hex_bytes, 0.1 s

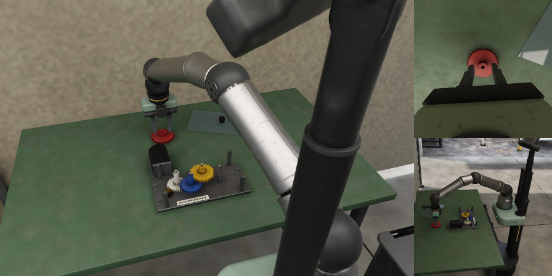R -157 715 960, 0 100 0, 96 -1 27, 40. Base. Camera 750, 0 62 79, 100 0 0

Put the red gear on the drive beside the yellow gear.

7FF80582E80D803800A34800800800
